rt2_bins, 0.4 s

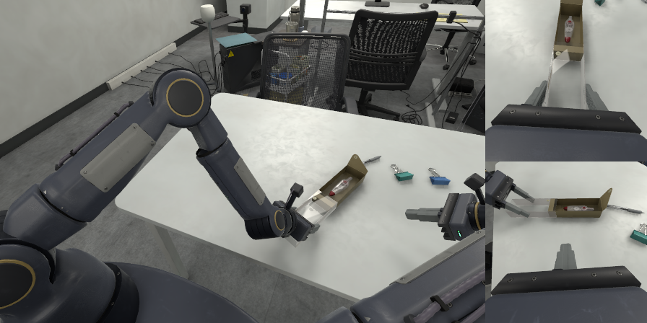R 553 -411 93, 24 73 -64, 95 -31 0, 0. L 491 -157 24, 66 -32 -68, -43 -90 0, 70. Camera 46 -187 659, 65 32 -69, 39 -92 -5

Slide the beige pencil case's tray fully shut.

0 128 128 128 128 128 128 255 131 137 133 128 126 101 111
